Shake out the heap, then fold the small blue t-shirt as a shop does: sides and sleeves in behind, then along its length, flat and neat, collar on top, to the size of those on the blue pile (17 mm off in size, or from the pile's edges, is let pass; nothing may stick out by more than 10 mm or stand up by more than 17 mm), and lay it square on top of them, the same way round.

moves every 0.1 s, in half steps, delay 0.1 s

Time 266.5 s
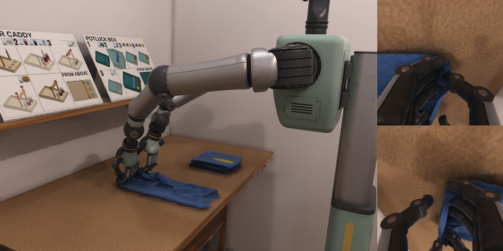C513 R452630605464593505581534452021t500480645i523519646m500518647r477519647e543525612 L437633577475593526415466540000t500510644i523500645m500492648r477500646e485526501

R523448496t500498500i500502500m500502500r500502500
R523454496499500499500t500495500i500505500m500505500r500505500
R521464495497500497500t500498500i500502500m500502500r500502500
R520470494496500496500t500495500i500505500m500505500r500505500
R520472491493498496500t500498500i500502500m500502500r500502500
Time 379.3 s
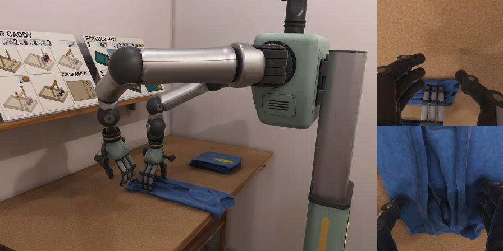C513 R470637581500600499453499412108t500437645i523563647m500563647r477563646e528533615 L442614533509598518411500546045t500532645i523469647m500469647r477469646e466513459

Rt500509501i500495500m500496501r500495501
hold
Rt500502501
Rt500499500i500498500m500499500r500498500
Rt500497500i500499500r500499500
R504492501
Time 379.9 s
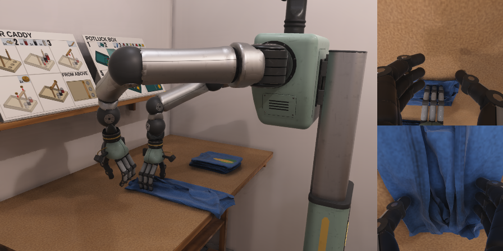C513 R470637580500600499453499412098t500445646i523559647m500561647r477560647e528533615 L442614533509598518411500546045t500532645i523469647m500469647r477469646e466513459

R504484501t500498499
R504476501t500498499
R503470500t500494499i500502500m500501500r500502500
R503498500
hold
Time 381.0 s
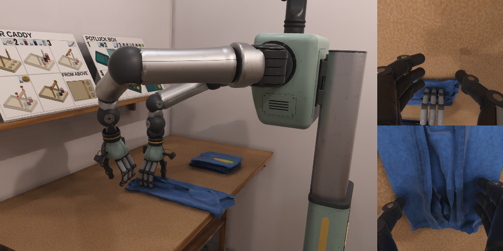C513 R470634581500600500453500412105t500438645i523561647m500561647r477561647e528532616 L442614533509598518411500546045t500532645i523469647m500469647r477469646e466513459

R507500510t500511500i500490500m500490500r500490500
R509500508499500501500i500489500m500489500r500489500
R509502508t500506500i500489500m500489500r500489500
R507500510t500505500i500489500m500489500r500489500
R509500508t500505500i500488500m500489500r500488500
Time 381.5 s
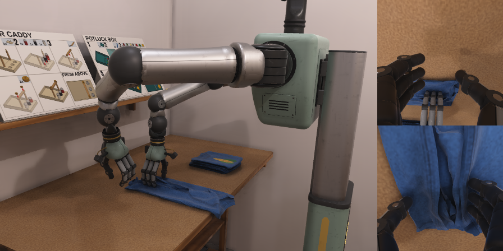C513 R472635583500600499453499412082t500449645i523547647m500548647r477548647e529532619 L442614533509598518411500546045t500532645i523469647m500469647r477469646e466513459

R509500508t500507500i500488500m500488500r500488500
R507500510t500508500i500488500m500488500r500488500
R506500508t500509500i500488500m500488500r500488500
R507500507t500509500i500488500m500488500r500488500
R509500508t500510500i500488500m500488500r500488500
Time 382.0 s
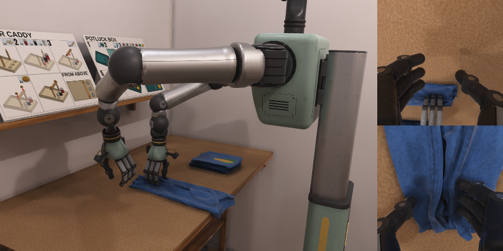C513 R473635585500600499453499412059t500456645i523532647m500533647r477533647e530532621 L442614533509598518411500546045t500532645i523469647m500469647r477469646e466513459

R507500510t500511500i500488500m500488500r500488500
R507500510t500512500i500488500m500488500r500488500
R509500508t500505500i500494500m500494500r500494500
R509500508499500501500t500506499i500494499m500493499r500494499
R507502510t500506499i500493499m500493499r500494499
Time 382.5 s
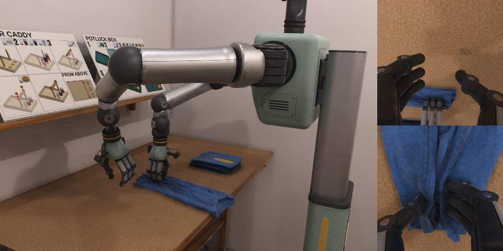C513 R474635587500600499453499412028t500470645i523516647m500517647r477516647e531532623 L442614533509598518411500546045t500532645i523469647m500469647r477469646e466513459

R509502511t500505500
R507502510t500505500i500494500m500494500r500495500
Rt500504500i500494500m500494500r500495500
Rt500505500i500494500m500494500r500495500
Rt500505500i500493499m500493499r500494500
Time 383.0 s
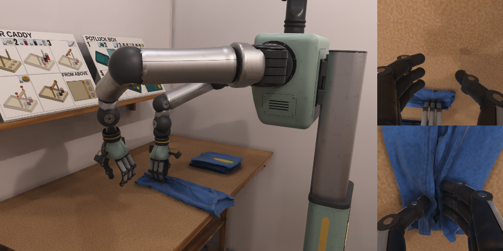C513 R475636589499600499453498412017t500476645i523510647m500510647r477510647e533533625 L442614533509598518411500546045t500532645i523469647m500469647r477469646e466513459

R504502504t500505500i500493499m500492499r500494500
Rt500506500i500493499m500492499r500494500
Rm500496499r500494499
R504502504t500507499
Rt500505498i500496498m500494497r500496498
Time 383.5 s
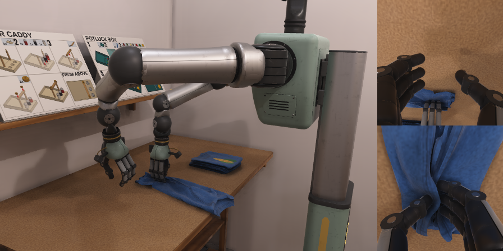C513 R475636589499600498453498412008t500480646i523504648m500506648r477504648e533532625 L442614533509598518411500546045t500532645i523469647m500469647r477469646e466513459

Rt500510496i500493497m500491496r500494497
Rt500514494i500491496m500488495r500492496
Rt500515494i500491496r500492496
hold
hold
hold
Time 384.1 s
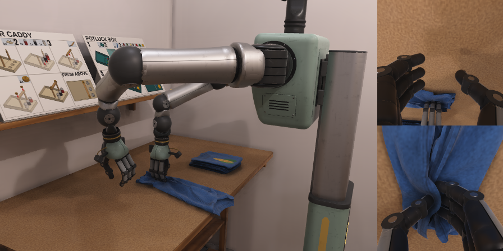C513 R475636589499600499453498412005t500482645i523500646m500505648r477500646e533532626 L442614533509598518411500546045t500532645i523469647m500469647r477469646e466513459

hold
R503502500i500494497
R503502497t500512496i500498498m500493497r500498499
R501502496t500506498i500507500m500502498r500507500
R500500494t500506500i500510501m500505499r500510501
R500500492t500503500i500513501m500509499r500513501
R498500490t500504500r500510501
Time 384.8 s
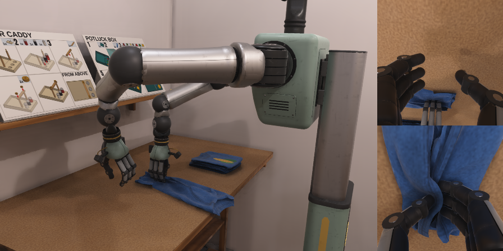C513 R475636589499600499453499412007t500483645i523505646m500508647r477505646e532533625 L442614533509598518411500546045t500532645i523469647m500469647r477469646e466513459

R497500492t500500499i500512500m500508499r500509500
R498500493t500501499i500506500m500503500r500503500
R500498494t500497499i500504500m500503500r500504500
R500498494t500497500i500499500m500501500r500502500
R500498494t500493500i500503500m500504500r500505500
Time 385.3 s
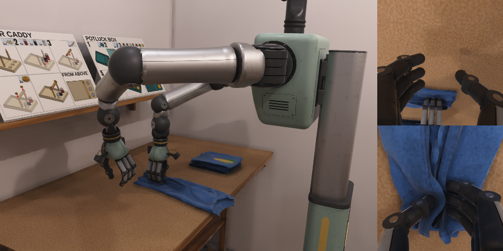C513 R474636587499600499453499412016t500483645i523518647m500517646r477516646e531533623 L442614533509598518411500546045t500532645i523469647m500469647r477469646e466513459

R500498494t500495500i500501500m500501500r500502500
R500498494t500493500i500504500m500504500r500505500
R500498494i500502500m500502500r500502500
R500498494t500493500i500505500m500505500r500505500
R500498494t500495500i500503500m500503500r500503500
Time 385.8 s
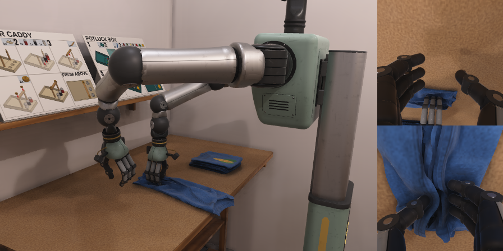C513 R473636585499600499453498412027t500475645i523520646m500520646r477520646e531533621 L442614533509598518411500546045t500532645i523469647m500469647r477469646e466513459

R500500494t500493499i500506500m500506500r500506500
R500500494i500503500m500503500r500503500
R500498494t500493499i500506500m500506500r500506500
R500498494t500495500i500504500r500504500
R498498496t500493500i500507500m500507500r500507500
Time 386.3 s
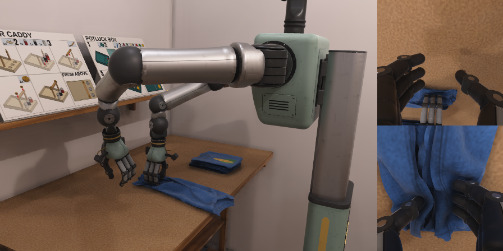C513 R472636583499600499453498412043t500466644i523527647m500527646r477527646e530533619 L442614533509598518411500546045t500532645i523469647m500469647r477469646e466513459

R500498494i500505500r500504500
R500498494t500493500i500507500m500506500r500507500
R500500494i500504500r500504500
R500500494t500493500i500506500m500506500r500507500
R500498494t500496501i500504500m500504500r500504500
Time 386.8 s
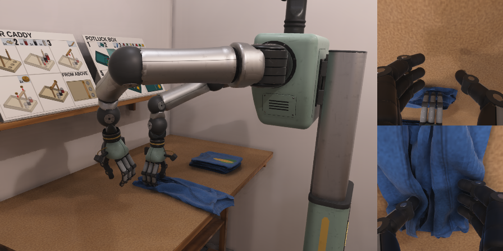C513 R471636582499600499453498412057t500459644i523534647m500534646r477534646e529533618 L442614533509598518411500546045t500532645i523469647m500469647r477469646e466513459

R501498496t500494500i500506500m500506500r500506500
R500498497t500491500i500508500m500508500r500508500
Rt500488500i500510500m500510500r500510500
hold
Rt500498500
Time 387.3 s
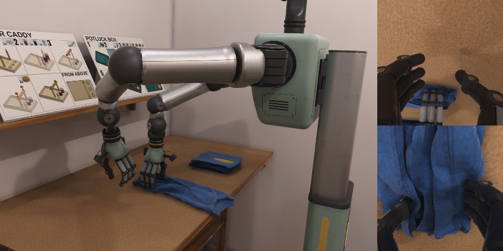C513 R470636581499600499453498412080t500447645i523545647m500545646r477545647e528533616 L442614533509598518411500546045t500532645i523469647m500469647r477469646e466513459

Rt500504500
hold
hold
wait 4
R503482500i500501500m500501500r500501500
R503466500t500500501i500502500m500502500r500502500
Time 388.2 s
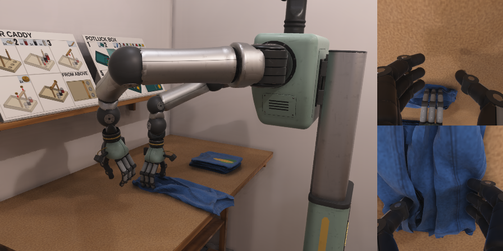C513 R471636581499600499453498412080t500449645i523547647m500547646r477548646e528533616 L442614533509598518411500546045t500532645i523469647m500469647r477469646e466513459

R503450500t500497500i500504500m500504500r500504500
R503444500t500499500i500502500m500501500r500501500
R503450500499500501500t500496500i500504500m500504500r500504500e496466510
R506462503t500499500i500501500m500501500r500501500e500474511
R509470508497500503500t500496500i500504500m500504500r500504500
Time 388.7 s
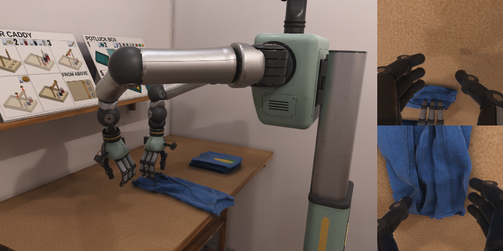C513 R470623580498600498453498412086t500447645i523551647m500551646r477551647e528526620 L442614533509598518411500546045t500532645i523469647m500469647r477469646e466514459

R513474512494500503500t500499500i500501500m500501500r500501500
R518476519493500504500t500496500i500504500m500504500r500504500
R523478525495500506500t500499500i500501500m500501500r500501500
R529480527495500506500t500496500i500504500m500504500r500504500
R534480531493500504500t500499500i500501500m500501500r500501500
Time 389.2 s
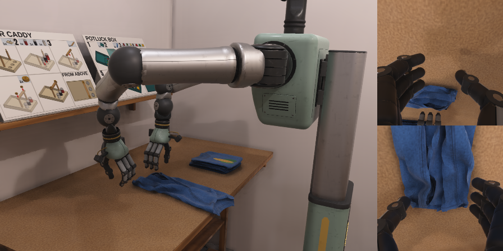C513 R474617585494600494453492412092t500445645i523554647m500554647r477554647e534523630 L442614533509598518411500546045t500532645i523469647m500469647r477469646e466513459

R539482540494500503500t500496500i500504500m500504500r500504500
R543486545496500504500t500499500i500501500m500501500r500501500
R545486548495500506500t500496500i500504500m500504500r500504500
R548486554493500504500t500499500i500501500m500501500r500501500
R553488558494500503500t500495500i500504500m500504500r500504500
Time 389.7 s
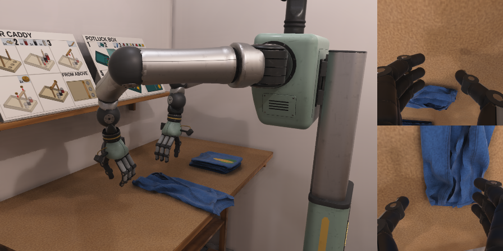C513 R485613596489599489454485413099t500441645i523558647m500558647r477558647e547523646 L442614533509598518411500546045t500532645i523469647m500469647r477469646e466514459

R556490560496500504500t500498500i500501500m500501500r500501500e571492553
R554494562496500504500t500495500i500504500m500504500r500504500e577494550
R550496558494500503500t500499500i500501500m500501500r500501500e569494540
R540500545496500502500t500497500i500503500m500503500r500503500
R527498533497500503500
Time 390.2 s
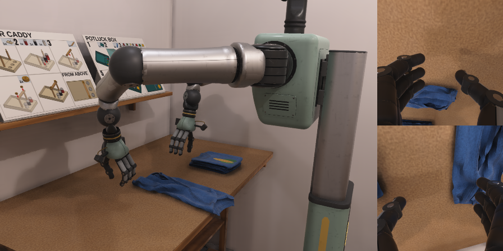C513 R497611611486598485454480413106t500437645i523561647m500561647r477561647e567521660 L442614533509598518411500546045t500532645i523469647m500469647r477469646e466514459

R516500515
hold
hold
hold
hold
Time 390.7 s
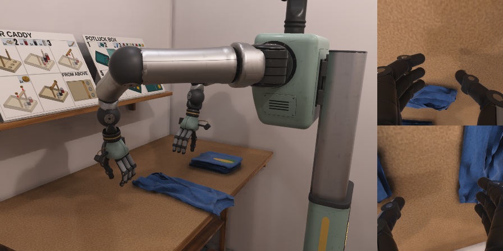C513 R501611615485597484455478414109t500435645i523563647m500563647r477563647e573521663 L442614533509598518411500546045t500532645i523469647m500469647r477469646e466514459

hold
R499498499501492501500t500502500 L504498507
R493500496501484501500t500503500i500499500m500499500r500499500 L506500514
R486502495504476501500t500502500i500500499m500501500r500500499 L506500522499500501500
R480504495506472503500t500504501i500499500m500499500r500499500 L507500528
R479504494504468504500t500500499 L508500529499500501500
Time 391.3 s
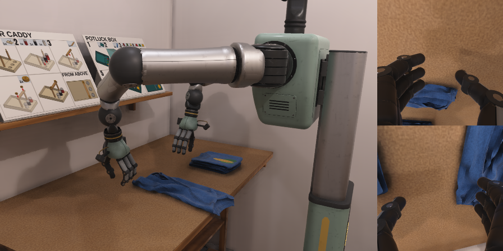C513 R499612615486598484464480409107t500437645i523562647m500562647r477562647e570521662 L443614536509598517411500546045t500532645i523469647m500469647r477469646e466514461

R481504494504468504500t500503500i500496500m500496500r500496500 L509502528
R483502492504468504500i500495500m500496500r500495500 L509502528500500503500
R481502491506470503500t500503500m500496500 L509500528t500501500i500499500m500499500r500499500
R480502492506470503500i500495500m500496500r500495500 L509500528499500501500
R481502494504468504500t500504500i500495500m500496500r500495500 L507500528497500503500
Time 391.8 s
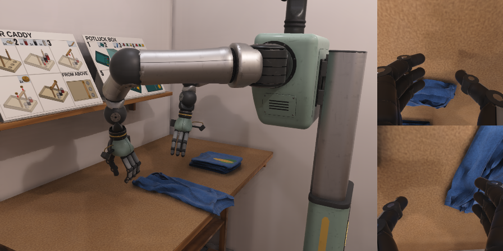C513 R493613613488598484494483402100t500440645i523558647m500558647r477558647e563520659 L445615544507598517411499546045t500532645i523469647m500469647r477469646e465515468

R481502494504468504500t500507500i500495500m500495500r500495500 L508500529
R481502494504468504500t500504500i500495500m500495500r500495500 L509500528
R481502494506470503500t500506500i500495500m500495500r500495500 L508502527499500501500
R483502492506470503500t500503500i500495500m500495500r500495500e470490480 L509502528
R483502492504468504500i500495500m500495500r500495500e471488481 L509500528499500501500
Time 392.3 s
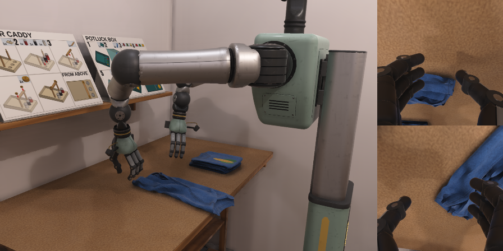C513 R487614612490598485524488404088t500446645i523551647m500552647r477551647e556519655 L446616552506599515411498546047t500533645i523468647m500469647r477468646e464516476

R481502494504468504500t500503500i500495500m500495500r500495500 L509500528t500501500
R481504494504468504500t500503500i500495500m500495500r500495500 L509500528500500503500
R481502494504470504500t500505500i500495500m500495500r500495500 L508500527
R481502491506470503500i500496500m500495500r500496500 L509500528499498501500
R481502491507468504500t500505500i500495500m500495500r500495500 L509500528i500499500m500499500r500499500
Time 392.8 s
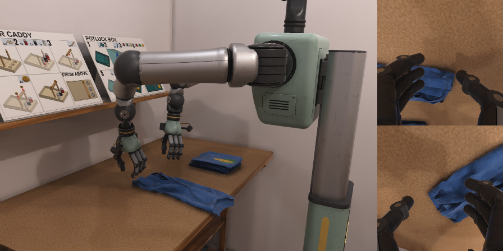C513 R482615610491599486550492413078t500449645i523544647m500545647r477544646e550517650 L448617559505599514411497546047t500533645i523468647m500468647r477468646e464516484

R481502494506468505500m500495500r500496500 L509500528499500501500
R483502495504470504500t500505500i500495500m500495500r500495500 L511502527497500503500
R484502493504470504500t500504500i500496500m500495500r500496500 L509500528
R483502492506468503500t500506500i500495500m500495500r500495500 L509500528t500501500i500499500m500499500r500499500
R484500493506470503500 L509500525500500503500
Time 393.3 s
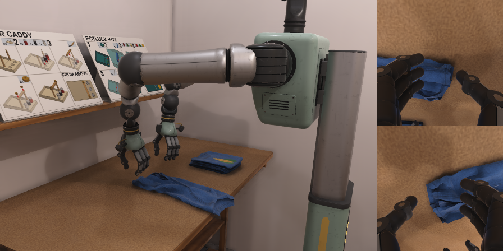C513 R476617608491599488575499434064t500456645i523537647m500538647r477537647e544515645 L450617568503599512411497546048t500534645i523468647m500468647r477468646e465517493

R484500493504474504500t500505500i500497500m500497500r500497500 L509500522
R489500495503480503500t500505500 L508500518
R493500496501484501500t500505500 L505500513
Rt500502500i500499500m500499500r500499500 L502500507499500501500
Rt500506499i500496499m500496499r500496499
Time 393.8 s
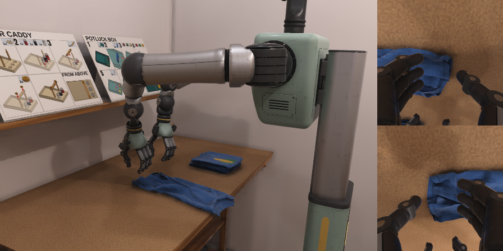C513 R472617607492599490587502451054t500462645i523534647m500534647r477534647e540514641 L451618573502599512411496546049t500534645i523467647m500467647r477467646e466518498

Rt500501500i500499500m500499500r500499500
R501498499t500501500
hold
Ri500501500m500501500r500501500
L503498497
R501500499 L501498496
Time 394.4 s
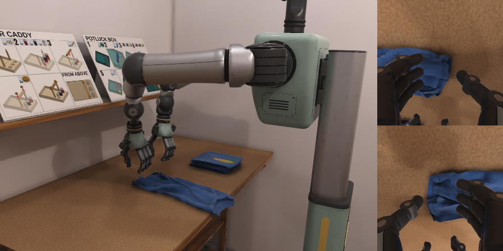C513 R472617607492599490588502453050t500465645i523532647m500532647r477532646e540514640 L451618574502599512411496546049t500534645i523467647m500467647r477467646e466518499

hold
hold
hold
R500502494499500499500t500501500i500499500m500499500r500499500 L503502506500500497500
R497506492498500496500t500502500i500498500m500498500 L505506513498500496500t500499500i500501500m500501500r500501500
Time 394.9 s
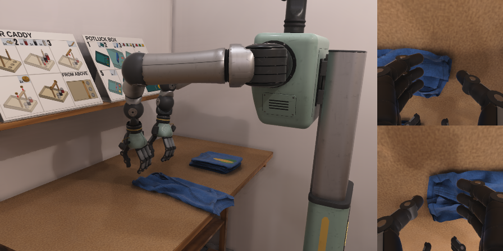C513 R472618607492599490588502453050t500465645i523533647m500533647r477533646e540514640 L451618574502599512411496546049t500534645i523467647m500467647r477467646e466518499

R493510490497498494500t500503500i500499500m500499500 L506512517498502493500t500497500i500502500m500502500
R491512492496498493500t500507499i500497500m500497500r500497500 L506514520497502492500t500499500i500501500
R493516490494498492500t500502500i500498500m500498500 L506516520495502490500t500498500i500501500r500501500
R494516489494498492500t500504500i500497500m500497500 L508516518495502490500t500494499i500503499m500504499r500504499
R495516490496500493500t500501500i500499500m500499500 L506518514497500492500t500500501i500501500m500501500r500500501
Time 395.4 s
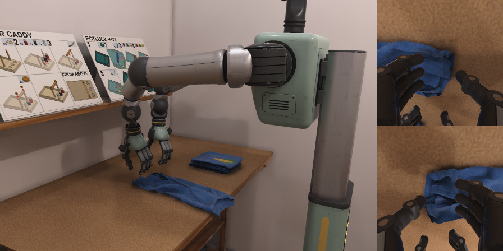C513 R470621604499599485589494454043t500469645i523530647m500530647r477530646e536517635 L452622579510599509412505547046t500532645i523468647m500469647r477468646e469521508

R494516492496500493500i500499500m500499500 L506518511497500492500t500497500i500502500m500503500r500502500
R496518493496498493500t500505499i500497500m500497500r500497500 L503518508497502492500t500501500m500500501
R498518493496498493500t500501500 L503518506496502493500
R501518496497500494500t500503500i500498500m500498500r500499500 L504520501497500494500t500501500r500501500
R503520497t500499501r500499500 L503520500m500500499
